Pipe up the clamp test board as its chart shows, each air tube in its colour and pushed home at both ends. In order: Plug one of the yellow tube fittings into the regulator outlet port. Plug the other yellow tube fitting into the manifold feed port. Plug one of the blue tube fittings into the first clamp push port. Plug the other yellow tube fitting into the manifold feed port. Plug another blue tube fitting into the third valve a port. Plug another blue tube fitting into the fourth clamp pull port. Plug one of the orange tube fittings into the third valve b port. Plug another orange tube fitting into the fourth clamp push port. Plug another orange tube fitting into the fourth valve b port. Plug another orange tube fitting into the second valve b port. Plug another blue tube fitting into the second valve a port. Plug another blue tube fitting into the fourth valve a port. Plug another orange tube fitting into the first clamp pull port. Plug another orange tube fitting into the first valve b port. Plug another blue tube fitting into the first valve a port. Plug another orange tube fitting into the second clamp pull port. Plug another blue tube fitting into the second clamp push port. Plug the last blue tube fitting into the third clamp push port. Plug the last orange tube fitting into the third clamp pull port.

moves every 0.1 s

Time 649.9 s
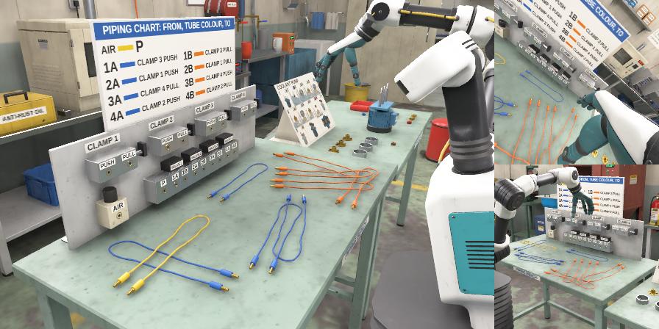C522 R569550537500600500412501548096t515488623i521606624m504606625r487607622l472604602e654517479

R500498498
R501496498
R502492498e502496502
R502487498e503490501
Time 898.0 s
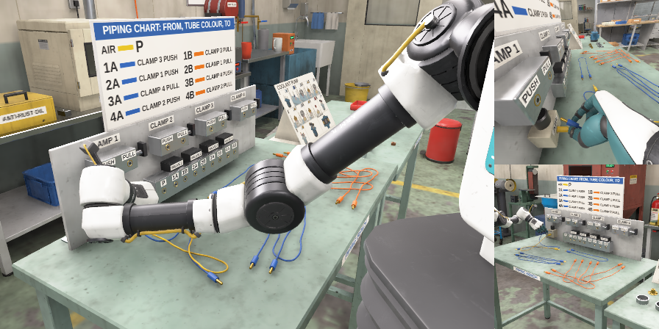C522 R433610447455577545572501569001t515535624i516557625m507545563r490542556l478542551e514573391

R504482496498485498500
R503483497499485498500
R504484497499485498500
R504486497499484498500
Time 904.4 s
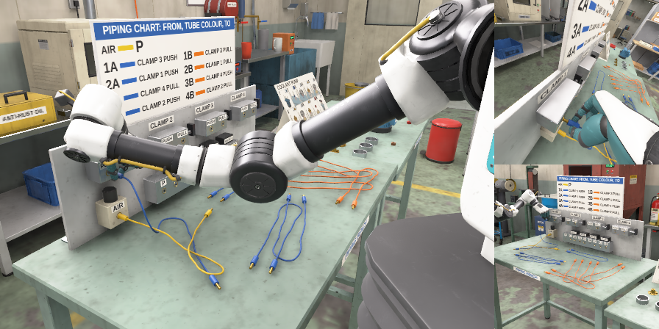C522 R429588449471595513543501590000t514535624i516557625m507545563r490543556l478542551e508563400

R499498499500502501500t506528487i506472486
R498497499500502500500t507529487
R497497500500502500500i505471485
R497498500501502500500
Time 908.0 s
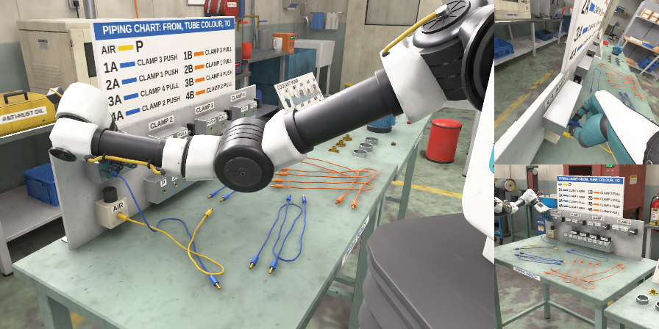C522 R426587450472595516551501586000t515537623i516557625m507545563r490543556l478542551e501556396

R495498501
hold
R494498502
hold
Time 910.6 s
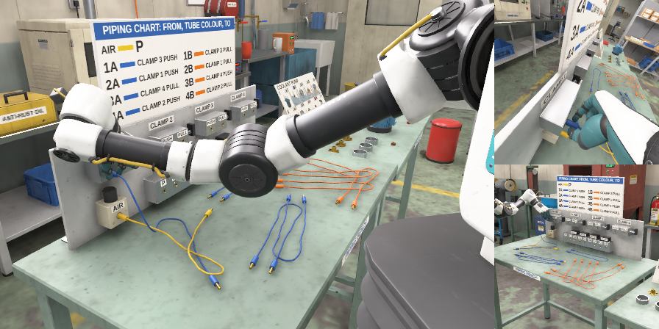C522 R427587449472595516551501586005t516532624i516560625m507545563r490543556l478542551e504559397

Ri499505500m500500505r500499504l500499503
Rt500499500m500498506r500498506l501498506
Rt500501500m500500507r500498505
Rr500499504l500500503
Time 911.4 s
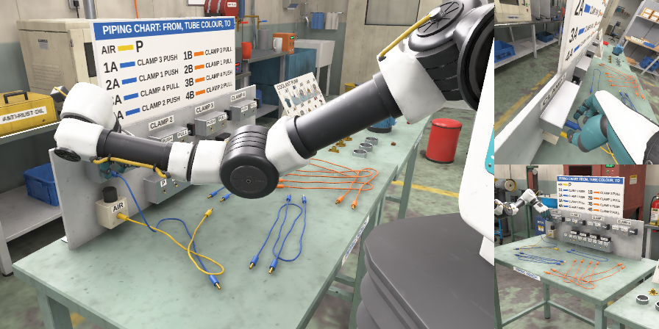C522 R427586449470594517551501586012t515528624i515566625m506543574r490540566l479540559e505560398

R515487495506501510500
R519487493507501512500
R521489492507500512500
R519492492506500510500
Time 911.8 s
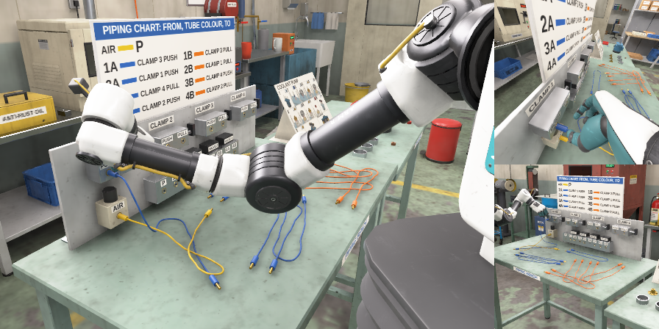C522 R433581447456586526551501586012t515528624i515566625m506543574r490540566l479540559e515570402

R515495494505500508500
R509497496503500505500
hold
hold
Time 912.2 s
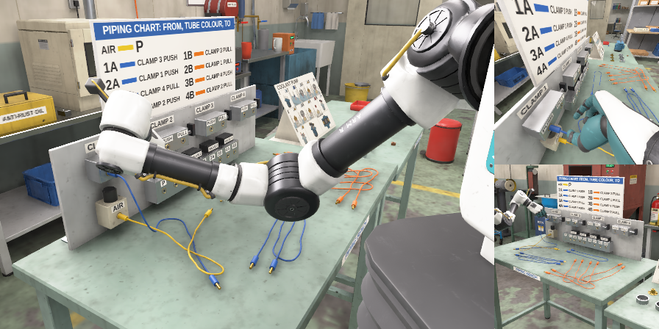C522 R437581446449581530551501586012t515528624i515566625m506543574r490540566l479540559e521574403

R501498499
hold
R502498500500501500500t500496500i500504500
R507499507500504500500
R513501516500507500500
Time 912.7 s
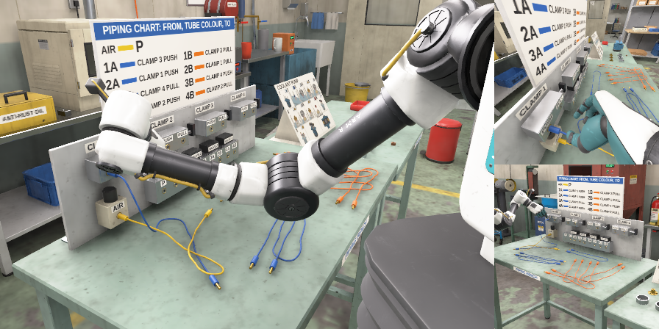C522 R438581447450581531553501585016t515525624i515569625m506544574r490540566l479540559e521574404

R518512524499510499500
R519524527498513498500
R519532526497514497500
R520536523496515497500
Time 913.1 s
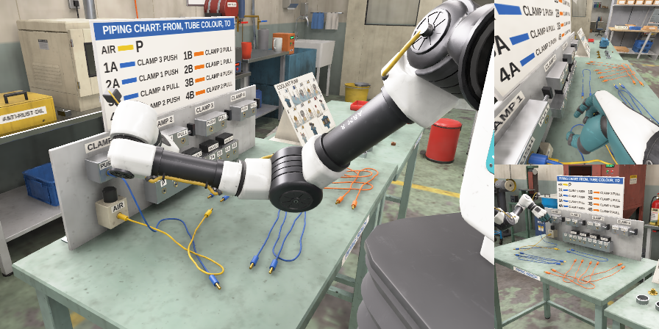C522 R445590458458583536567502575018t515524624i515570625m506544574r490540566l479540559e524573409

R522535521496515497500
R525534520495516497500
R528531521495516497500
R530530522495517497500
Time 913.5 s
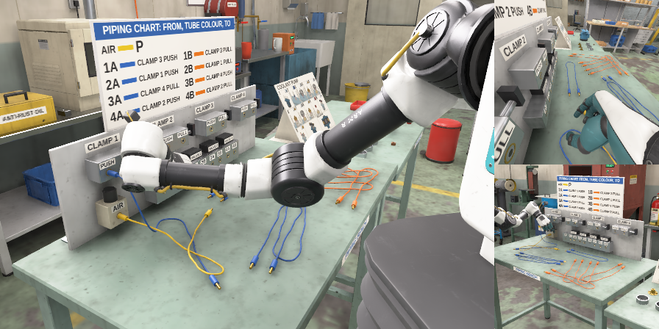C522 R455605467470587539582503558018t515524624i515570625m506544574r490540566l479540559e526572412

R531530521495518497500
R531529520495518497500
R530524516495516497500
R528518511495514497500
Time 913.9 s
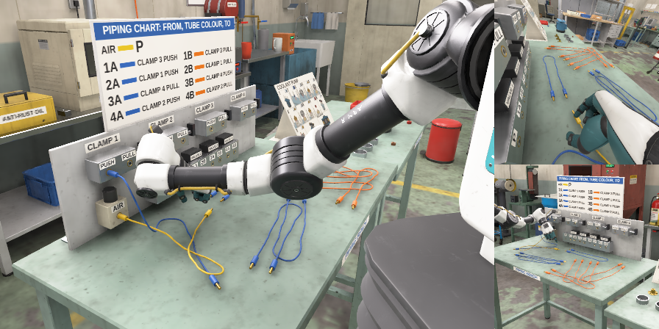C522 R468618476483591538593503536018t515524624i515570625m506544574r490540566l479540559e525570415

R524512505496511497500
R518508502497508498500
R510503500
R504500499500501499500
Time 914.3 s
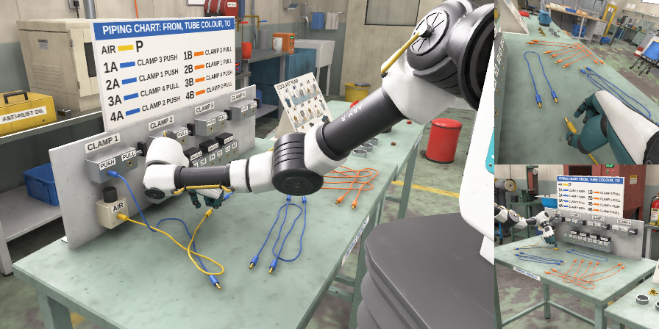C522 R475622477490593536597501525018t515524624i515570625m506544574r490540566l479540559e526569417

hold
hold
hold
hold
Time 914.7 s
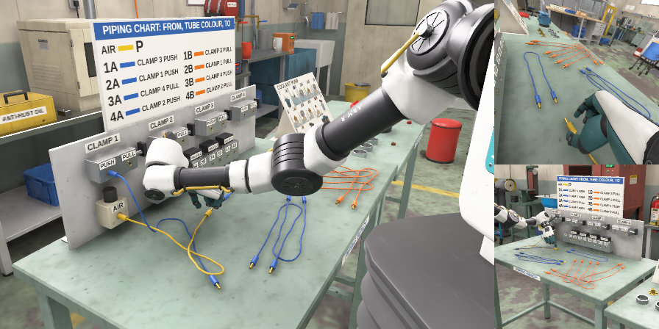C522 R475622477491593536597500524018t515524624i515570625m506544574r490540566l479540559e526569417

R501505498500503500500
R501511498500506500500
R501512498
R501507499
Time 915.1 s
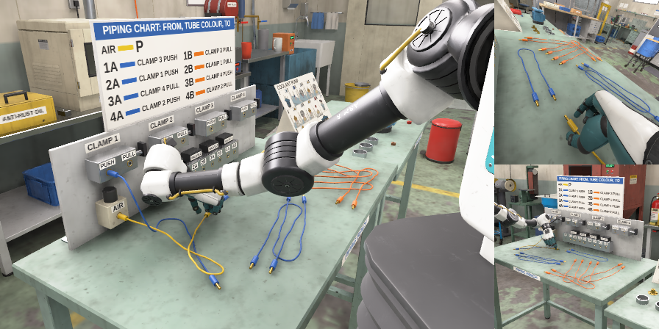C522 R475627477493593536598500519018t515524624i515570625m506544574r490540566l479540559e521568414

R502504498
R502503498
R502502498
R501501499
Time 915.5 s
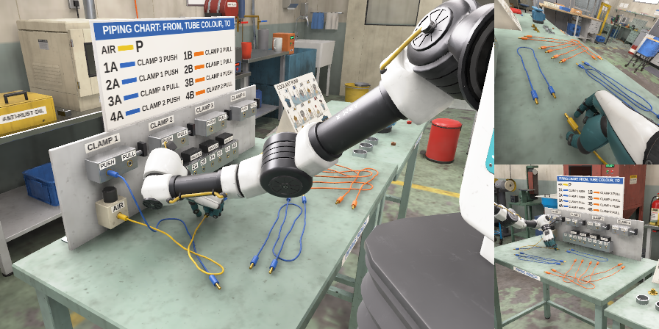C522 R475629477493593536598500519018t515524624i515570625m506544574r490540566l479540559e520568413

Rt500500501
hold
Rt500499501
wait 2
Rt500504500i500495500
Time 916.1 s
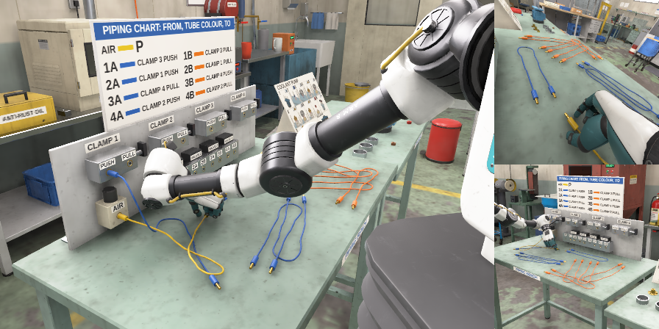C522 R475629477492593536598501519017t515525624i515570625m506544574r490540566l479540559e520567413

R502501499
Rt500505500i500495500
Rt500505500i500495500
Rt500505500i500495500
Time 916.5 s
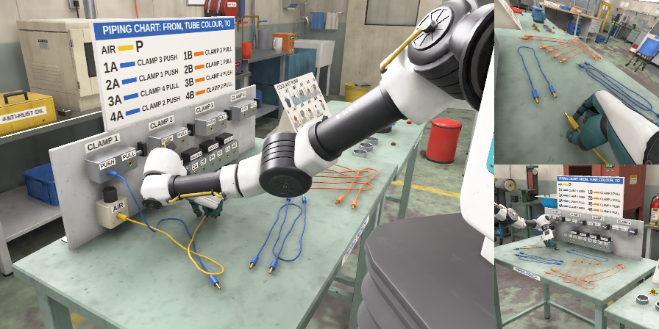C522 R475629477492593536598501519011t516528625i516564626m506543574r490540566l479540559e520567413

Rt500506500i500495500
Rt499507500i500494500
Rt499507499i500495500
Rt499508499i501494500
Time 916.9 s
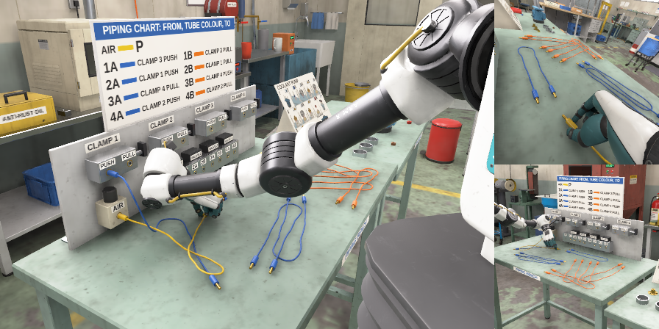C522 R475629477492593537598501519004t516532625i516558626m506543574r490540566l479540559e520567413

Rt499508499
Rt499506498i501495498
Rt499510496i501491496m500500498r500500498l500500498
Rt500514495i502488495m501500497r500500497
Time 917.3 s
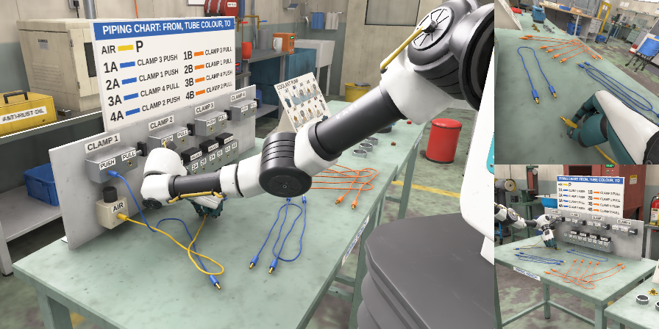C522 R475629477492593537598501519002t517533625i516555625m506544573r490540565l479540558e520567413

Rl501500497
Ri502490496m500500497r500500497
Rm500500497r500500497l501501498
Rm500500497l500500498
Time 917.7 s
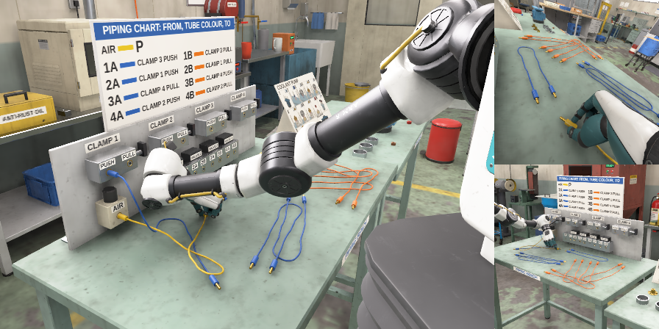C522 R475629477492593537598501519001t517533625i517555625m506544569r490540561l479540555e520567413

Rm500500497r500500497l500500498
hold
Rm500500497r500500497l500501498
hold
Ri501491497m500500497r499501498l500501498
hold
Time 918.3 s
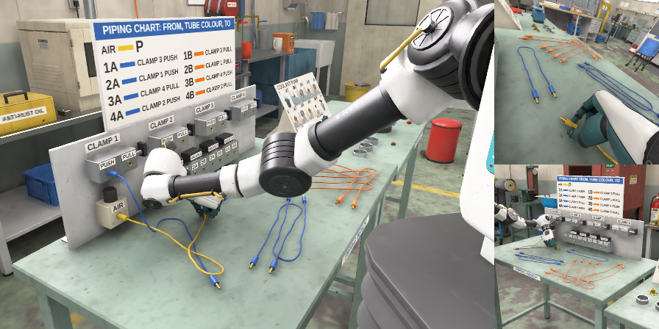C522 R475629477492593537598501519001t517534624i517556625m506544565r490541557l479541552e520567413

hold
R503499499i501490496m500501498r500501499l500501499
hold
R502499498500497500500
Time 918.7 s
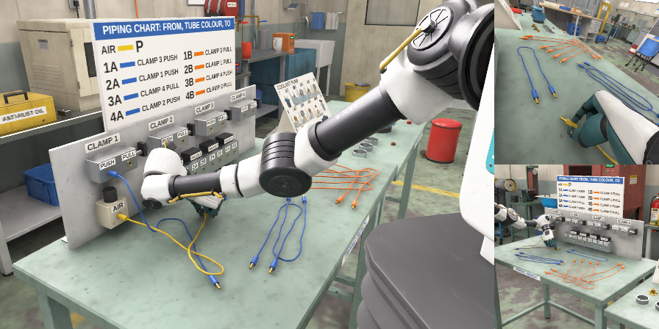C522 R475629477492593536598501520001t517534624i516556625m507545563r490542556l478542551e520567413

R502499496500493500500r500502499
R501499494500489500500
R500499493500486500500
R500499492500485500500
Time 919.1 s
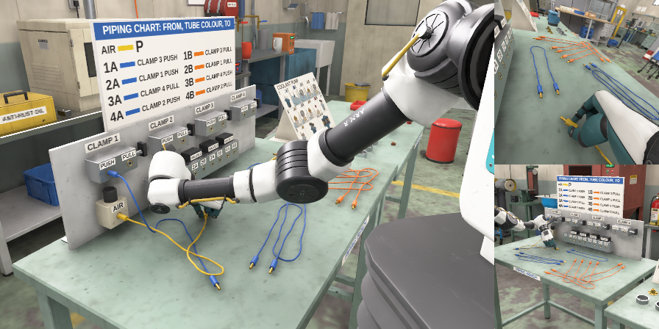C522 R474629475486593535594501535001t516535624i516556625m507545562r490543556l478542551e528572415

R500499492500484500500
R499499492500484500500
R498499493500484500500
R498499493500484500500
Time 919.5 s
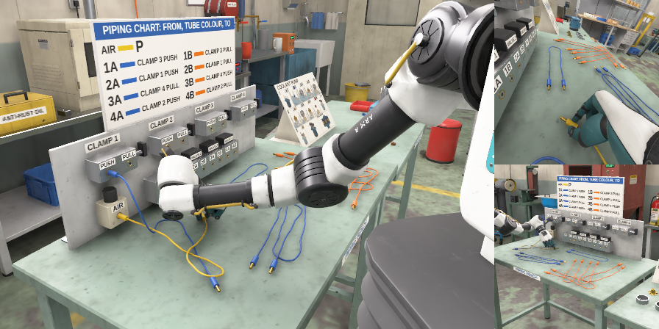C522 R473629472479593531583501555001t516535624i516556625m507545562r490543556l478542551e537576417

R498499493500485500500
R498499493500485500500
R497499494500484500500
R497499494500484500500t501511497
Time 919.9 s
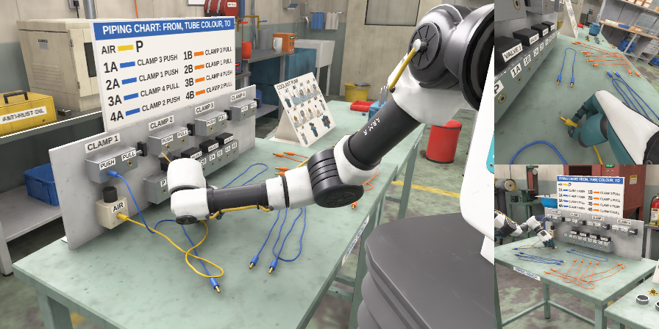C522 R472629470472593526569501572001t516535624i516557625m507545562r490543556l478542551e545577420

R496499494500484500500
R496499493500485500500
R496498493500486500500
R495496491500490500500
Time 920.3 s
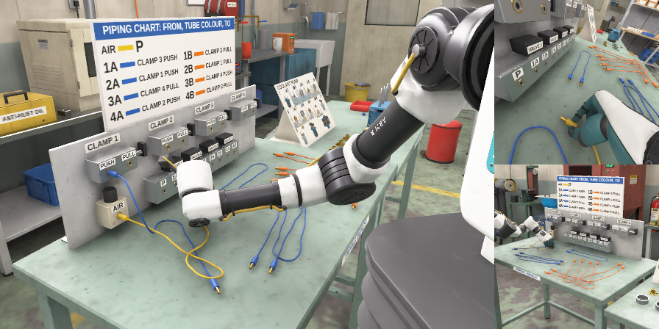C522 R470629467468593519553501585001t516535624i516557625m507545562r490543556l478542551e551577422

R493494490t502509498i502490497
R491494488t501505498i501493498m500500501
R490496487i501495499m500500502r500499502l500499501
R492498488t501505498m500499503l500499502
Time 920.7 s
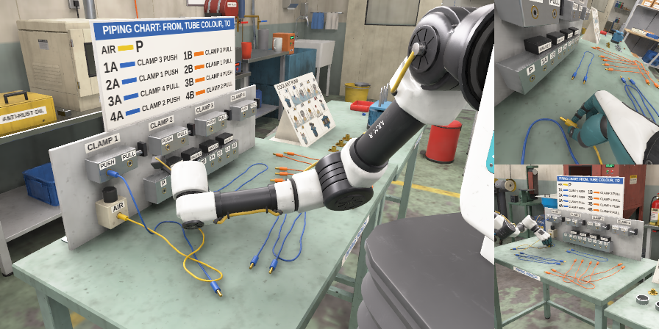C522 R466627462468593519552501586001t516534624i516557626m507545564r490543557l478541551e549579420

R493498491t501505499m500499503r500499503
R494498493i501494498l501499502
R496498495
R498498496
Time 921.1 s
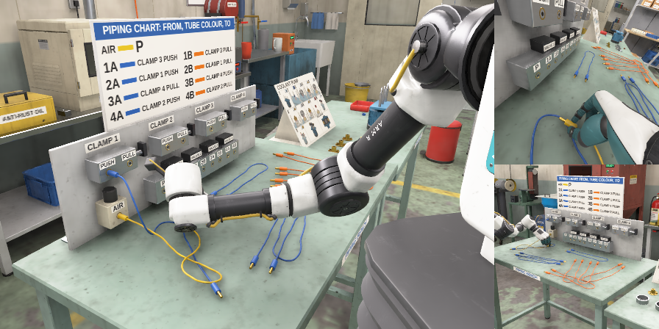C522 R464627460468593519552501586001t516534625i516556625m507544566r490542559l479540554e546580416

hold
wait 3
R500499499
hold
hold
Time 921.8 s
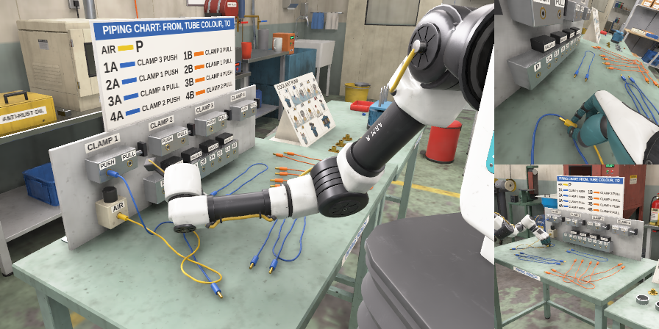C522 R464627460468593519552501586001t516534625i516556625m507544566r490542559l479540554e546580416

hold
R498498497500504500500
R496498494500508500500
R496498493500509500500
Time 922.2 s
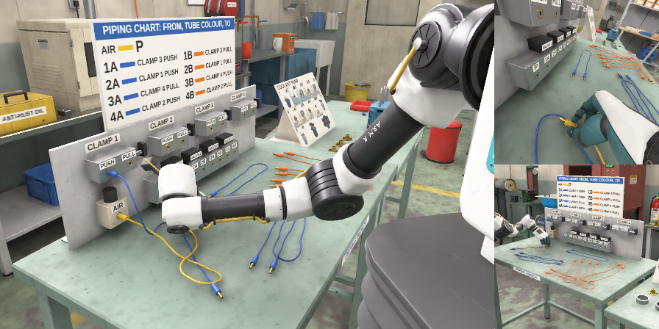C522 R463627459469593520556501583001t516534625i516556625m507544566r490542559l479540554e543580414

R497499494500507500500
R499499497500504500500
R500499499
hold
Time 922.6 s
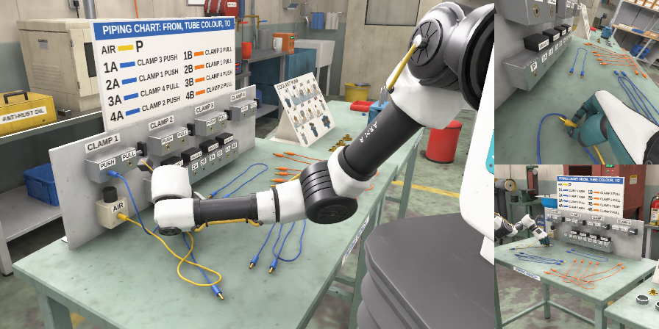C522 R462628458470593522561501579001t517534625i516556625m507544566r490542559l479540554e540581411

R501499499
hold
hold
Ri500496499m500500501r500499501l500500501
hold
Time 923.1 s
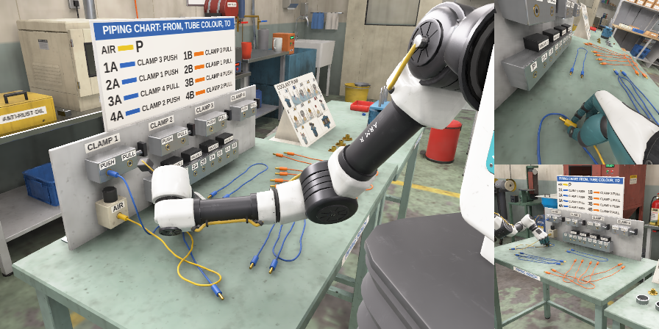C522 R462628458470593522561501579001t517534625i516556626m507544566r490542560l479540554e540581411

Rm500500502
Rt500504499
Rt500503499i501496499r500500501
Rt499503499i500497499m500500501l500500501
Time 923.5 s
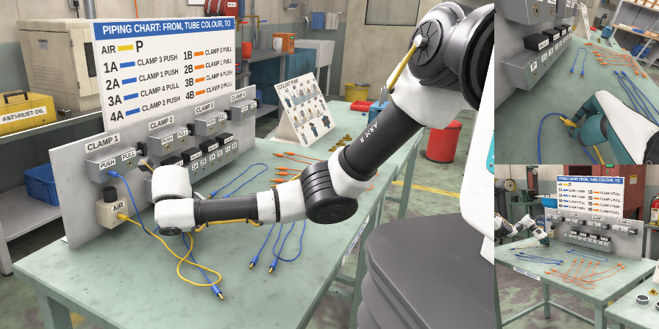C522 R462628458470593522561501579001t517534625i516556626m507544568r490541560l478540555e540581411

Rm500500502r500500502
Rt499503499i500498499l501500502
Rm500500502
Rr500500501
R501500499t499502500l500499501
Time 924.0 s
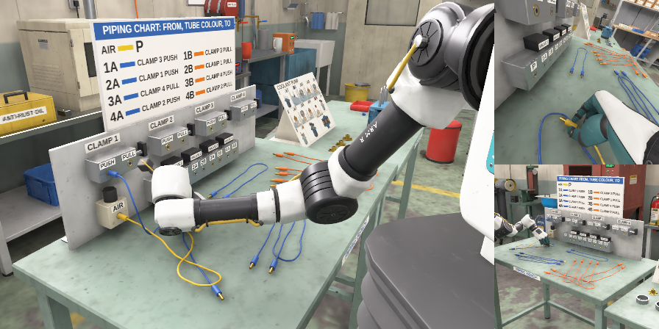C522 R462628458470593522561501579001t516534624i516557626m507544571r490541562l479540557e540581411

R501501499m500500501r500499501
R501501499
R501501499
R500501499r500500501
